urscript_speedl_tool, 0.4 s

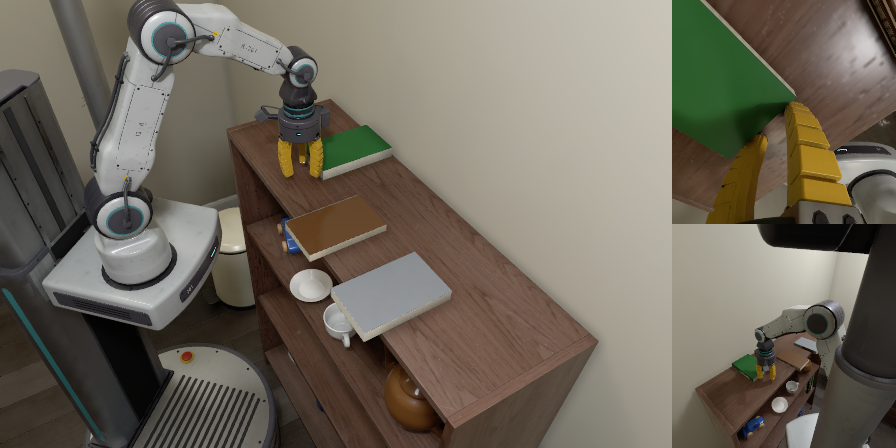R -77 722 957, 0 100 0, 0 0 -100, 46. Camera 1785, 0 68 73, 100 0 0

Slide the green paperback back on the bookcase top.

speedl(in_tool([-0.011, 0.017, -0.030, 0.00, 0.00, 0.00]), a=5)
rq_move(142)
